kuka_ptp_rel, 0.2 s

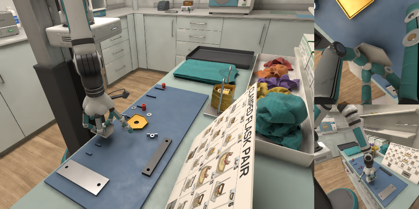R joints 48 45 116 0 18 50, 357 -332 53, 0 0 -100, -15 -99 0, 13, tips 0 -13 132, 97 -32 142, 9 12 132, -9 12 132, -94 -30 143. Torso joints 730. Base. Camera 739 -759 496, -31 78 -54, 94 35 -4

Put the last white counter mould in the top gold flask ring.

PTP_REL {A1 -0.08, A2 -0.56, A3 0.16, A4 0.00, A5 0.40, A6 0.08}
GRIP(0.6)
SET_little({little_x 2.8, little_y 0.5, little_z 1.2})
